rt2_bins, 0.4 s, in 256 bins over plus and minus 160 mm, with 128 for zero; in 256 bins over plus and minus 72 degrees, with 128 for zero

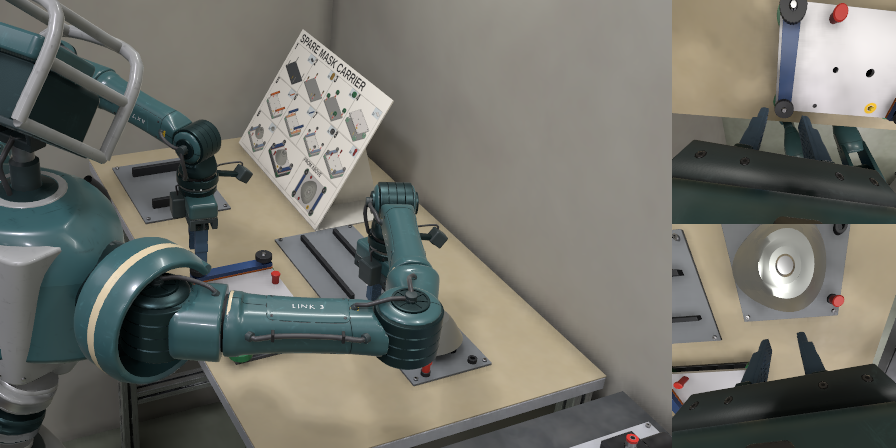R 487 -261 80, 0 0 -100, -25 -97 0, 37. L 392 73 91, 0 1 -100, -52 -85 -1, 43. Base. Camera -585 -1004 1002, 68 54 -50, 65 -76 6

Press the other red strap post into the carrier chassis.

0 129 63 124 129 128 159 170 128 128 128 128 128 128 155 128 128 128
